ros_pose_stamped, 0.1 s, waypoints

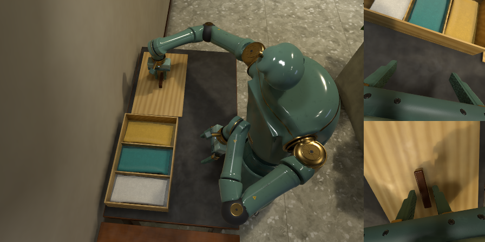R 510 -429 850, -1 0 -100, 95 -31 -1, 35. L 413 51 914, 53 -13 -84, -24 -97 0, 110. Base. Camera 614 505 1958, -12 -50 -86, -97 23 0
right_pose: {position: {x: 0.5097, y: -0.4291, z: 0.8497}, orientation: {x: -0.810, y: -0.586, z: 0.003, w: 0.002}}
right_gripper: {position: 0.0348}
left_pose: {position: {x: 0.4128, y: 0.0512, z: 0.9144}, orientation: {x: 0.952, y: -0.114, z: 0.283, w: 0.034}}
left_gripper: {position: 0.1099}
base: {forward: 0.0000, left: 0.0000, turn_left: 0.000}

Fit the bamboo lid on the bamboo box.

right_pose: {position: {x: 0.5094, y: -0.4292, z: 0.8342}, orientation: {x: -0.811, y: -0.585, z: 0.001, w: 0.001}}
left_pose: {position: {x: 0.4122, y: 0.0510, z: 0.9148}, orientation: {x: 0.953, y: -0.115, z: 0.280, w: 0.033}}
left_gripper: {position: 0.1100}
base: {forward: 0.0001, left: 0.0002, turn_left: 0.000}
